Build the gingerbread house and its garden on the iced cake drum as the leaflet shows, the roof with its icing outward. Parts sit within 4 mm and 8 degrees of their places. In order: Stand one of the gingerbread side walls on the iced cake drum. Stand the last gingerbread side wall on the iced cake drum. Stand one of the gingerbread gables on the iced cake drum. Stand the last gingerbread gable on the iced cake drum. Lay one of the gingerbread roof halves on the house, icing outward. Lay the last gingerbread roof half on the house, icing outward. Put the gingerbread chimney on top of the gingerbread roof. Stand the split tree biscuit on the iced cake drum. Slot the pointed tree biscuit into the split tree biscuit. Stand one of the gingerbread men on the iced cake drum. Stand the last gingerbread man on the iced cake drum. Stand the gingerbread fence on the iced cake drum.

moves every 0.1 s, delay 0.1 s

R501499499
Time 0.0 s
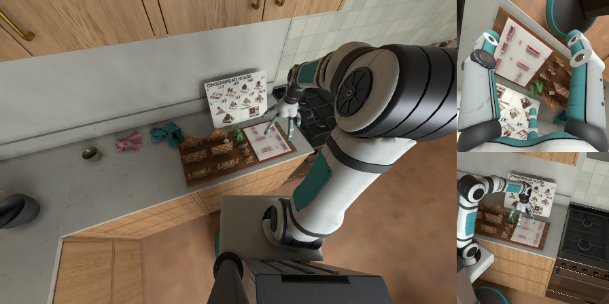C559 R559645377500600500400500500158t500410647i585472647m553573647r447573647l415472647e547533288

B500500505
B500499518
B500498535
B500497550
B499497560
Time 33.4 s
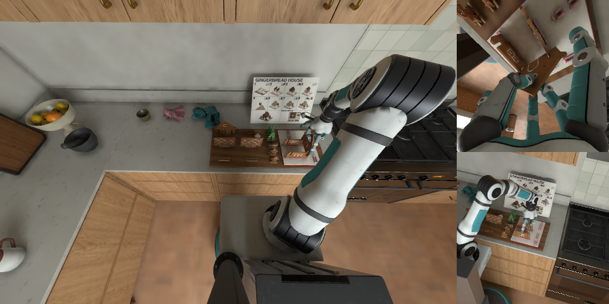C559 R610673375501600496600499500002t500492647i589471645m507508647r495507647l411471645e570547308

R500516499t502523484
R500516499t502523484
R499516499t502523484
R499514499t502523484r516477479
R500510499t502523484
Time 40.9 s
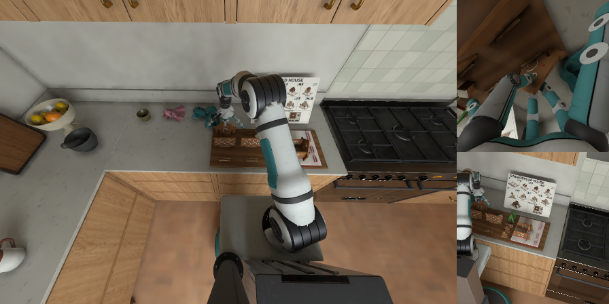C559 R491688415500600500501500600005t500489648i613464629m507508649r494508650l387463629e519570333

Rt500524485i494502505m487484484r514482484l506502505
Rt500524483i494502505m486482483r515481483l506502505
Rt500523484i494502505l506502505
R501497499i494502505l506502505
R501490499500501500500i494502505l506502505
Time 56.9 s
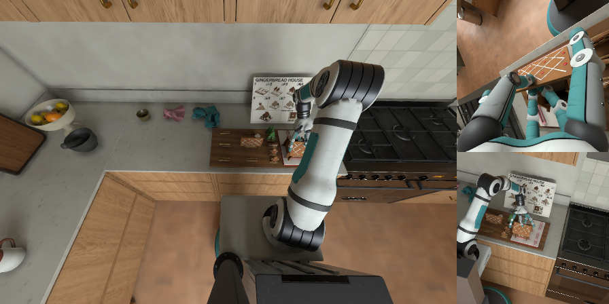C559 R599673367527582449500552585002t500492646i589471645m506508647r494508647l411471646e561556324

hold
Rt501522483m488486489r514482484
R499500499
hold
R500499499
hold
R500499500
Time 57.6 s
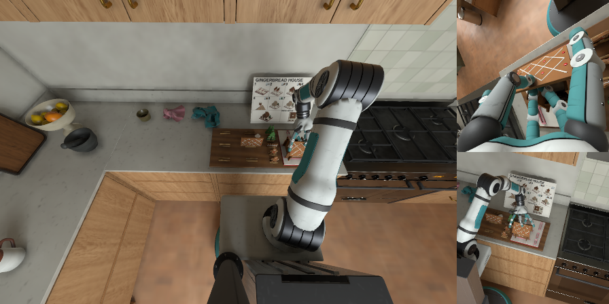C559 R599673367527582449500552585002t500493645i589471645m506508647r495508647l411471646e561556324

R500502502
R500505505501499501500
R500506506
R500504504501500500500
R500503502
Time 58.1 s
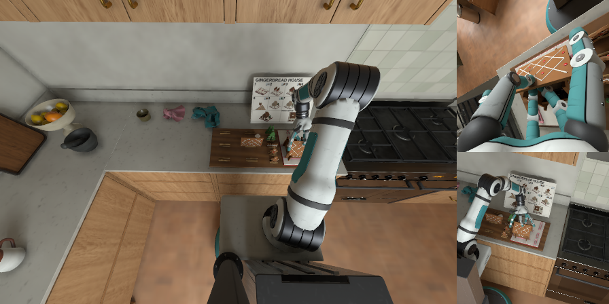C559 R599675370527583450499552586002t500493645i589471645m506508647r495508647l411471646e561558325

R500503500
R500503500499500500500
R501503501497500500500
R500503503496500500500
R500502504496500500500
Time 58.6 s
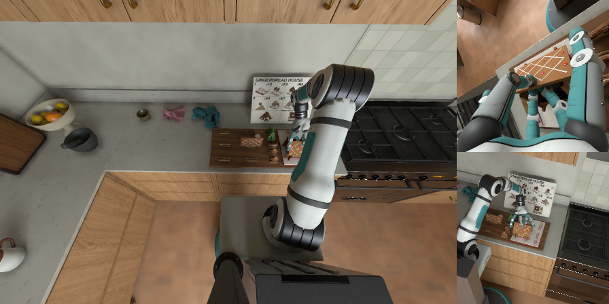C559 R599677371527581448499554584002t500493645i589471645m506509647r495508647l411471646e561560327

R500503503496500500500t501521484r514480483
R500503503497500500500
R500501502498500500500
hold
hold
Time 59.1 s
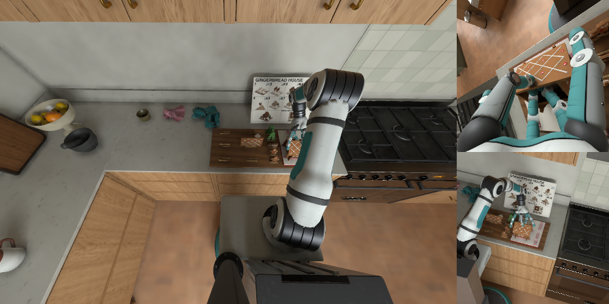C559 R599678373527578444499559581002t500493645i589471645m506509648r495509647l411471646e561565331

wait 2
Rt500492500i502499498m503505501r497505501l500500499
Rl513504505
Rt500492499l513504505
Rt500491499m503505500r496505500l513504505
Rt500494501m504505500r496504500l514505504
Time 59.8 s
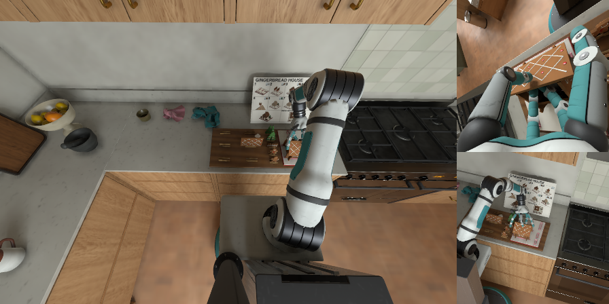C559 R599678373527578444499559581015t500485644i591470644m509513648r492513648l421474649e561565331

Rt500496502r496504500l514505503
Rm504505500r496504500l514505503
Rt500499502r496504500l514504502
Rt500499501m502503499r497503499l514504501
Rt500499501m501501499l514504500
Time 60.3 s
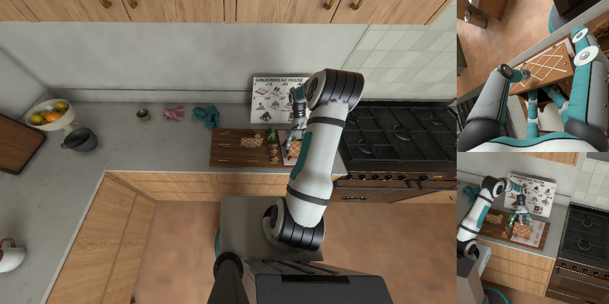C559 R599678373527578444499559581029t500479647i591470643m514519648r486519647l443481654e561565331

Rt500499500l514505500
Rl512504499
R501499499501500500500l509503499
R501497501504500500500l506502498
R501493503508500500500l505502498
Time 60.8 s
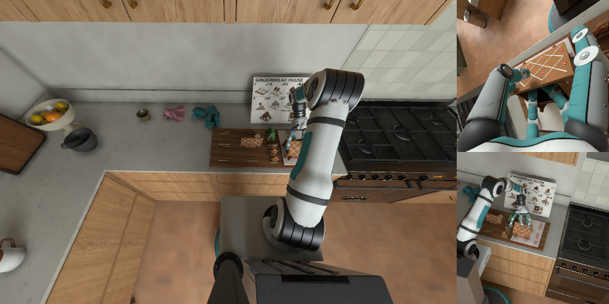C559 R599678373527579445499558582031t500478647i591470643m514520647r485520646l459487653e561565331

R500487506513500500500l504501498
R499483508514499500500l504501498
R494483507508494502500l504501498
R489485504501488503500l504502498
R483488504497484504500l504502498
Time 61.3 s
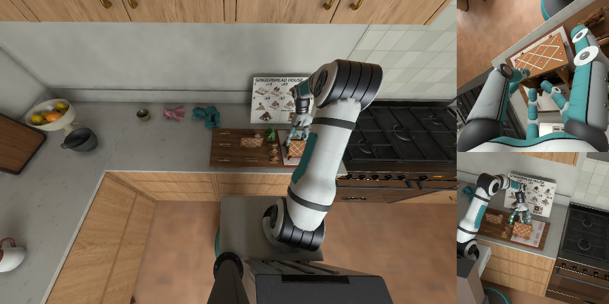C559 R597672377528587461493543590031t500478647i591470643m514520647r485520646l466489650e559556324

R479492503495483504500l504501498
R477495502495482504500l504501498
R477496501495482505500
R477497501495483505500
R479498501494483504500
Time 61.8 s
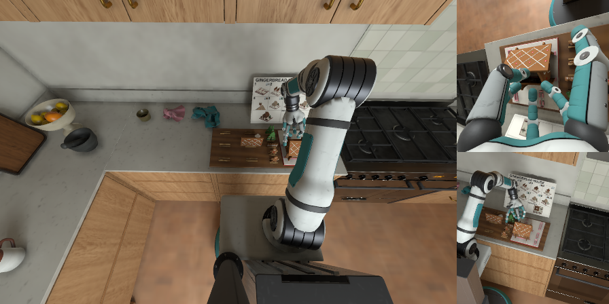C559 R586668379534587463461548579031t500478647i591470643m514520647r485520646l471490647e553552322

R479499501494482504500
R479499501495482504500
R479499501495482504500
R480499501494483504500
R481500501494483504500
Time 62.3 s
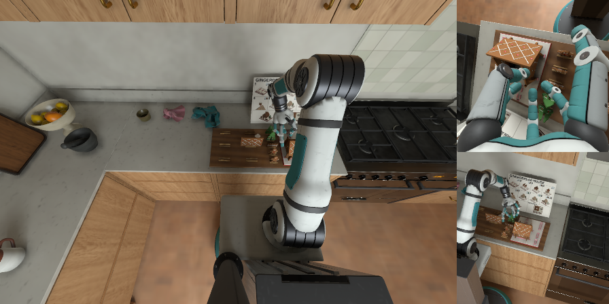C559 R574668380540585466435552555031t500478647i591470643m514520647r485520646l471491647e547551321

R481500501494483504500
R482500501494482504500
R482500501494482504500
R482501501493483504500
R482501501493483503500
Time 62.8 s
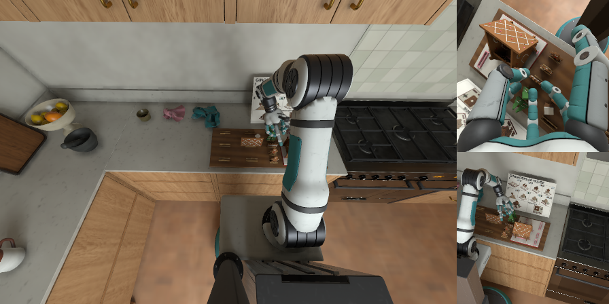C559 R564668381544585470418552525031t500478647i591470643m514520647r485520646l471491647e541551321

R482501502493483503500
R483501501494483503500
R483501501494482503500
R482500501493482503500
R482500501493483503500
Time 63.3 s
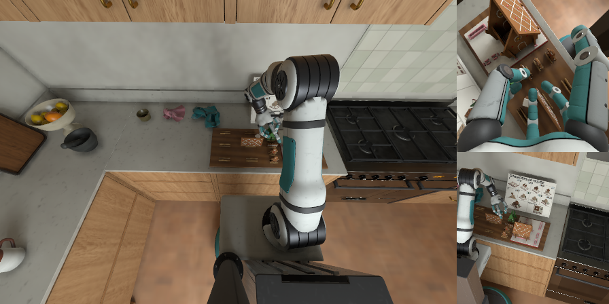C559 R554669383549583475413548490031t500478647i591470643m514520647r485520646l471491647e535551321

R482500501493483503500
R482500501493483502500
R482501502493483502500
R482501502492483502500
R483502502492483502500
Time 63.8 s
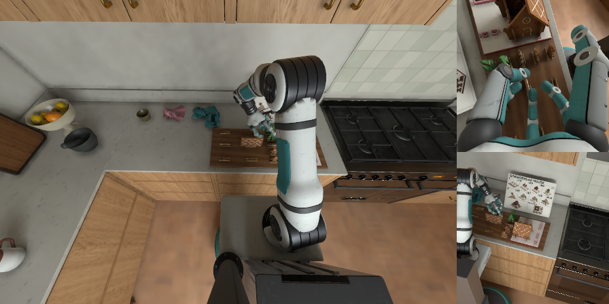C559 R544670384553582480420541456031t500478647i591470643m514520647r485520646l471491647e530552321

R482502501493483502500
R482502500493483502500
R481502501492483502500
R481503502492483501500
R481503502492483501500
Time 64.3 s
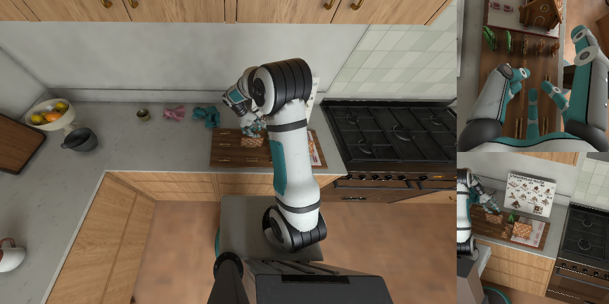C559 R533671386557581485438530427031t500478647i591470643m514520647r485520646l471491647e524554321

R481504501492482501500
R481505501492483501500
R481505502492483501500
R481506503492483501500
R481509502492483501500
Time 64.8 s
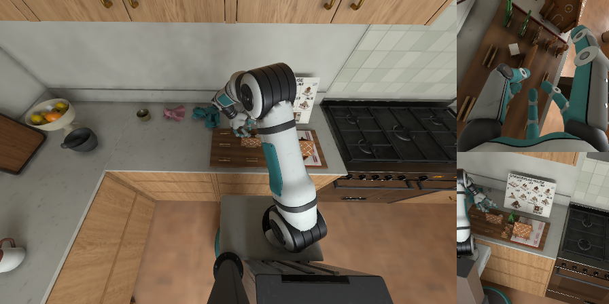C559 R521675388560580492468515406031t500478647i591470643m514520647r485520646l471491647e516558322

R482512501492483500500
R484515501492483500500
R491517500493485500500
R498517499494488500500
R501510499497493500500
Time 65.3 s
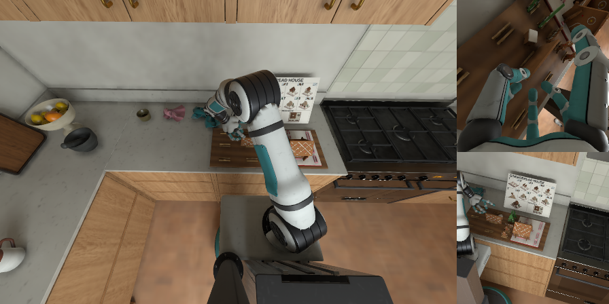C559 R515683389562579498496501400031t500478647i591470643m514520647r485520646l471491647e511563324

R501503498499497500500
hold
hold
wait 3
R502499499
hold
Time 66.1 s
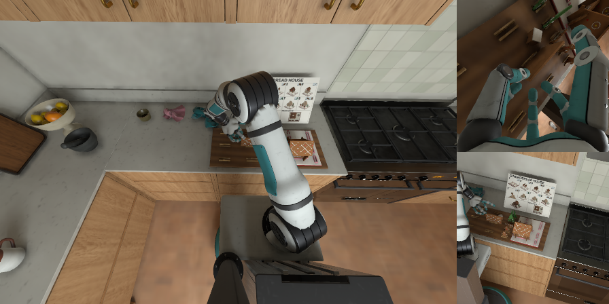C559 R515684388562579499499500400031t500478647i591470643m514520647r485520646l471491647e511563324

hold
hold
R503507499
R504516499
R505521500
R506520500
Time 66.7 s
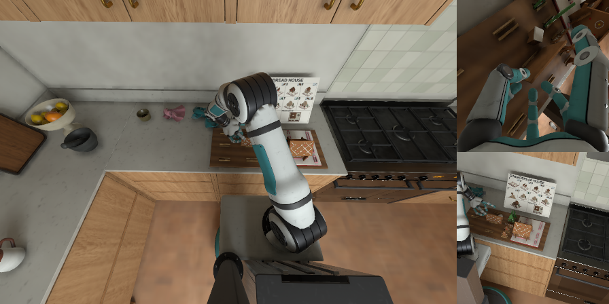C559 R515688388562579499499500400031t500478647i591470643m514520647r485520646l471491647e510565326

R506517499
R505512498
R503506498
hold
hold
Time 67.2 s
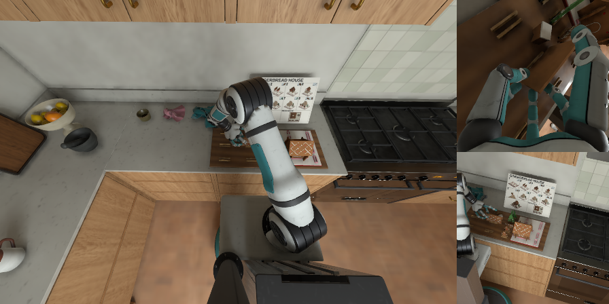C559 R518696388562579499499500400031t500478647i591470643m514520647r485520646l471491647e510570329

hold
Rt500510499m497495500r504495500
Rt500512498m493491496r506492497
Rt500513497m493490495r506492496
Rt500515494m493490494r507491495
Rt500515493m494491495r506492496
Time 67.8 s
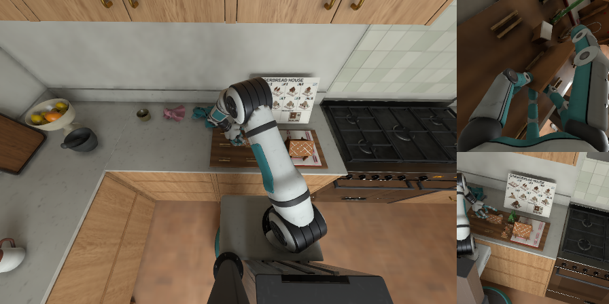C559 R518696388562579499499500400010t500491644i591470643m508511643r491512644l471491647e510570329

Rt500514493m494491494r505493496
Rt500515492m494490493r505492495
Rt500515491
Rt500515491
Rr504491495
R501499499
